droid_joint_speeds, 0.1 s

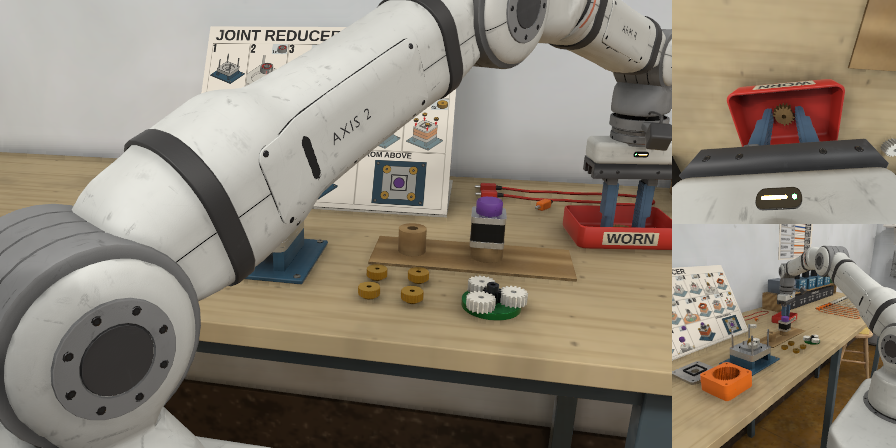R joints 35 61 46 0 73 -43, 663 -416 18, -1 0 -100, -15 99 0, 31. Torso joints 405. Base. Camera -222 -220 334, 91 21 -35, 22 -97 -1

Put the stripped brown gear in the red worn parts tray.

[0.00, 0.00, 0.00, 0.00, 0.00, 0.00, 0.63, 0.000, 0.000, 0.000, 0.00]
